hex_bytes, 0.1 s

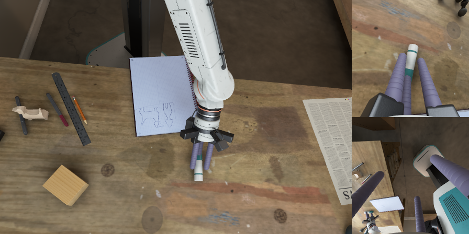R -440 413 660, 0 100 0, -69 0 72, 116. L 154 669 149, -2 75 -67, -88 -33 -35, 31. Camera 1591, 11 91 40, 99 -13 0

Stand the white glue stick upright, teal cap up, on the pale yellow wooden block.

8008008008008008000007FA7FD800800800800FFF
